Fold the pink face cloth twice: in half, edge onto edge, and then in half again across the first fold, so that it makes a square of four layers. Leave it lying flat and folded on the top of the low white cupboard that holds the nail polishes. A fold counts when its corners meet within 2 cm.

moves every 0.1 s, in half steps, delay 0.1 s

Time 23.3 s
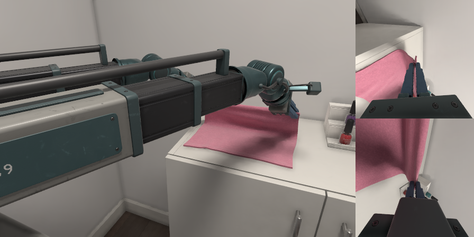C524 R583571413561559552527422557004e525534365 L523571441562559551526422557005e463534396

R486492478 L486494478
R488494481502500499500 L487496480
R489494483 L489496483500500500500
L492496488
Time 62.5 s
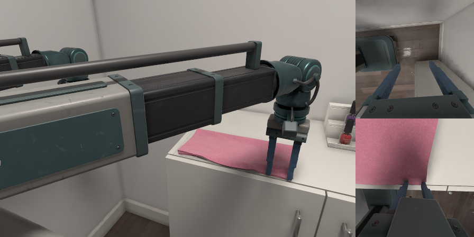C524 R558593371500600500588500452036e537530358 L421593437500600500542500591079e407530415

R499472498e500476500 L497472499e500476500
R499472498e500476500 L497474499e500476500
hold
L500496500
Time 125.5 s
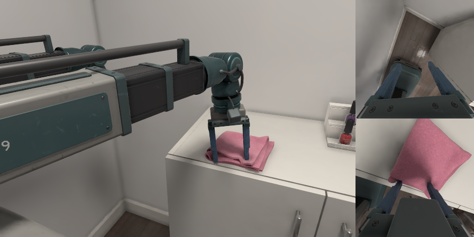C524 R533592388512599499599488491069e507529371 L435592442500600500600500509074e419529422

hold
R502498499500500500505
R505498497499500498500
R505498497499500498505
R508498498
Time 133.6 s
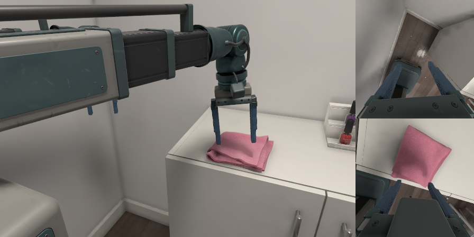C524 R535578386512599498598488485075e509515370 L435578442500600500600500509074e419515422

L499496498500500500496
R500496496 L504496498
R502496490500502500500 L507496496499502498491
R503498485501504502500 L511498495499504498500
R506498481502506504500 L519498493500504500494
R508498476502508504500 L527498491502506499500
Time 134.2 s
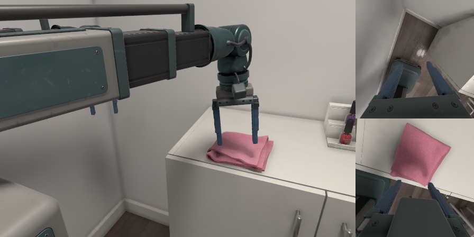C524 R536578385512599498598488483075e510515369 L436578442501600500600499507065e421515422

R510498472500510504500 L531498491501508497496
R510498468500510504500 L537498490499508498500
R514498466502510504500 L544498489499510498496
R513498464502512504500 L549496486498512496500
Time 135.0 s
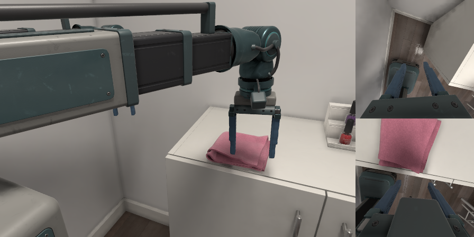C524 R541578371504600499594496467075e518515357 L455578437503600499600497493048e436515420

R510496470501510502500 L568496483500516496500
R507496474499508503500 L570496482498514496500
R505498479500506504500 L572496483498516496500
R504498487501504502500 L574496482498518496500
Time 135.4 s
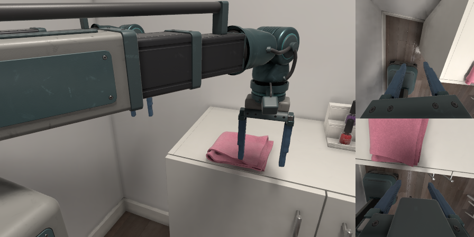C524 R544578365501600500592499461075e522515352 L471578434505600497598494481048e449515419

R502496490500504500500 L575496480498516496500
R499496494500502500500 L577496479500516496500
L577496479499518494500
L577496479497518495500
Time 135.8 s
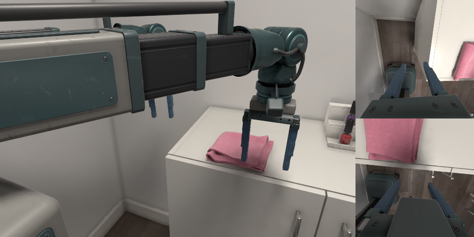C524 R545578363500600500591500458075e523515350 L488578430507600496595492469048e464515417

L576496481498518496500
L576496481500516496500
L575496480500516496500
L573496480498518496500
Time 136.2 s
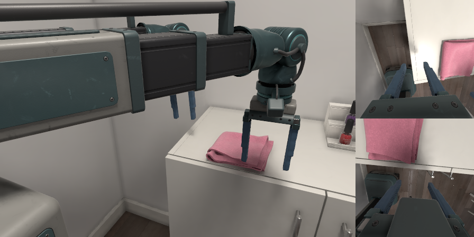C524 R545578363500600500591500458075e523515350 L506578426509599493589489456048e479515416

L572496483498516496500
L570496482497516495500
L567494481497516495500
L565496482500514496500
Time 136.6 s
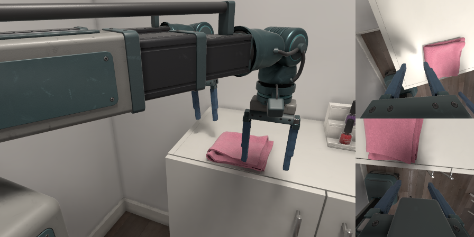C524 R545578363500600500591500458075e523515350 L523578422511599491583486445048e494515415

L562496486501514497500
L558496486498514496500
L554494486498512496500
L548494489498510496500
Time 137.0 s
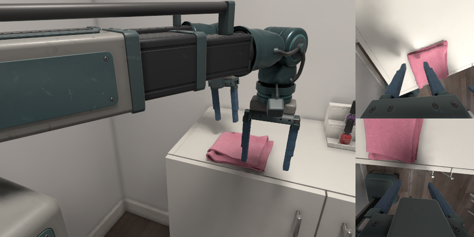C524 R545578363500600500591500458075e523515350 L537577418512599489576484437048e507515413

L544496489499510498500
L537496490501510497500
L533496490501508497500
L526494493499506498500
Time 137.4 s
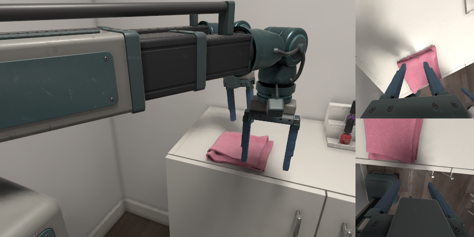C524 R545578363500600500591500458075e523515350 L547577416512598487570482431048e517515413

L521496494499504498500
L513496495499504498500
L507496496
L502496499
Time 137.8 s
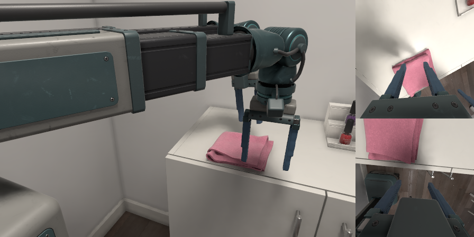C524 R545578363500600500591500458075e523515350 L553577415513598486567481428048e522515412

hold
hold
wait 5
R497500499 L497500499
R497514499e502518499 L497514499e500518500
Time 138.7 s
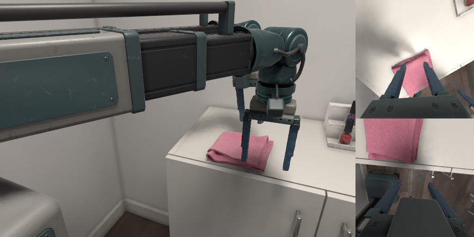C524 R545578363500600500591500458075e523515350 L553577415513598486567481428048e522515412

R498528501e502532499 L497528499e502532499
R500534500e502538499 L499534498e502538499
R497528499e502532499 L499528498e502532499
R497514499 L497514499
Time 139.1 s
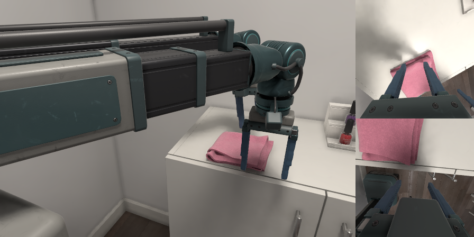C524 R545585363500600500591500458075e523521350 L553584415513598486567481428048e522521412

R497500499
hold
hold
hold
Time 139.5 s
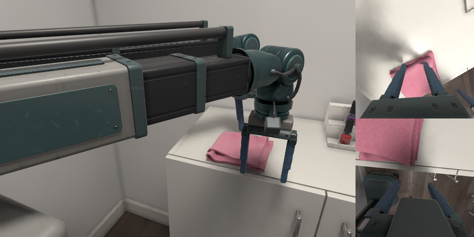C524 R545586363500600500591500458075e523523350 L553585415513598486567481428048e522523412

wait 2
R497498499 L499498498
R497500499 L499500498
R497502499 L497502499
R497502499 L498502501
R498504501 L498504501
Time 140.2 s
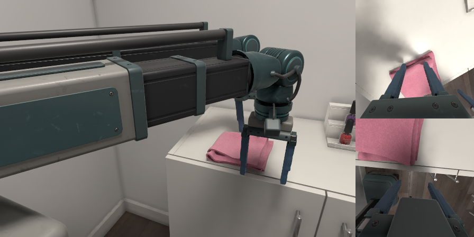C524 R545587363500600500591500458075e523524350 L553586415513598486567481428048e522524412

R498504501 L497504499
R499506498 L497506499
R499506498 L497506499
R497506499 L497506499
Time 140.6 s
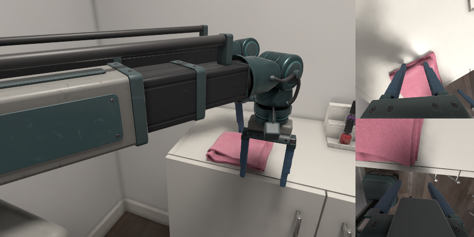C524 R545589363500600500591500458075e523526350 L553588415513598486567481428048e522526412

R497504499 L497504499
R497504499 L497504499
R497504499 L499504498
R497502499 L499502498
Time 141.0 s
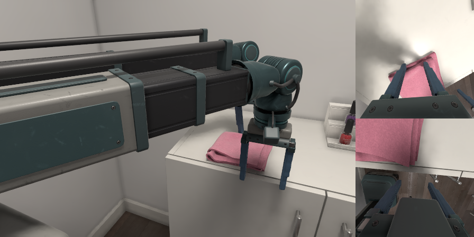C524 R545591363500600500591500458075e523528350 L553590415513598486567481428048e522528412

R497502499 L497502499
hold
R498500501 L498498501
hold
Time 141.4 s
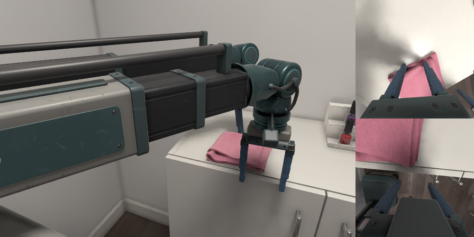C524 R545592363500600500591500458075e523529350 L553591415513598486567481428048e522529412

hold
R499496498 L497496499
hold
R497498499 L499498498
R497500499
L497498499
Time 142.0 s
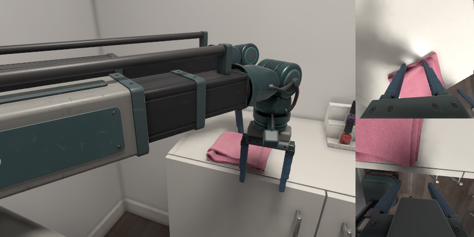C524 R545593363500600500591500458075e523530350 L553592415513598486567481428048e522530412

hold
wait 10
L497496499500500500504
hold
L497496499500498500507
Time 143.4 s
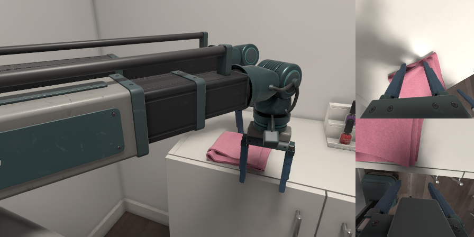C524 R545593363500600500591500458075e523530350 L553592415512598486567481428048e522530412

L500496500500494500500
L503498501502488499504
L504498500502484499500
L504498500500484500500
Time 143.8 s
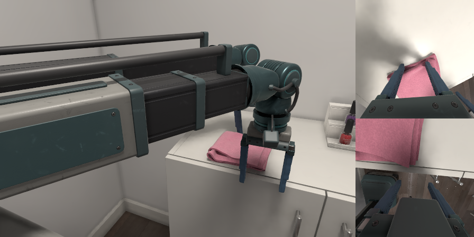C524 R545593363500600500591500458075e523530350 L554592415513598488571482432058e523530412

L506498499500484500500
L505498497499484498500
L505496497499490498500
L503496496499496498500
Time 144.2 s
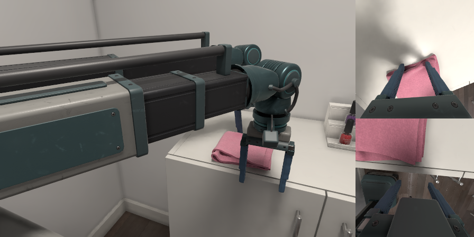C524 R545593363500600500591500458075e523530350 L554592415513599490579484440058e523530411

hold
hold
R502498499502500499500
R508498498504500498500
R517498498505500497500
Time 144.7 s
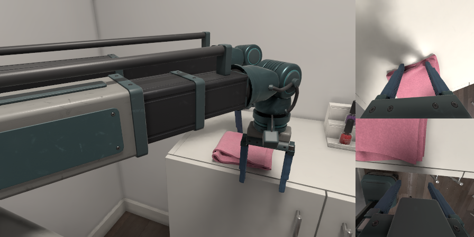C524 R545593363500600500591500458075e523530350 L554592415513599491579484441058e524530411

R525498496507500496500
R529496496511500495500
R531496500514500493500
R534494505514500493500
